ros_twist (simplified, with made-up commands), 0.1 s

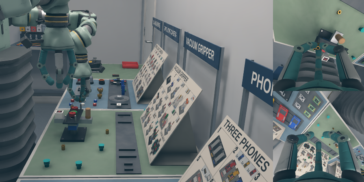R 355 -254 301, 0 1 -100, -23 97 1, 29, tips 0 -23 146, 20 11 146, -19 12 147. L 375 98 137, 0 0 -100, 77 -63 -1, 7, tips 0 11 146, 11 -6 146, -10 -5 146. Base. Camera 504 -1087 523, 8 96 -28, 100 -7 4

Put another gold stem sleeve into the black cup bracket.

right_twist: {linear: {x: 0.000, y: 0.000, z: 0.000}, angular: {x: 0.00, y: 0.00, z: 0.00}}
right_gripper: {position: 0.029}
right_thumb: {thumb_x: 0.000, thumb_y: 0.000, thumb_z: 0.000}
right_index: {index_x: 0.000, index_y: 0.000, index_z: 0.000}
right_middle: {middle_x: 0.000, middle_y: 0.000, middle_z: 0.000}
left_twist: {linear: {x: 0.003, y: -0.005, z: -0.011}, angular: {x: 0.00, y: 0.00, z: 0.00}}
left_gripper: {position: 0.000}
left_thumb: {thumb_x: 0.000, thumb_y: 0.000, thumb_z: 0.000}
left_index: {index_x: 0.000, index_y: 0.000, index_z: 0.000}
left_middle: {middle_x: 0.000, middle_y: 0.000, middle_z: 0.000}
cmd_vel: {linear: {x: 0.000, y: 0.000}, angular: {z: 0.00}}
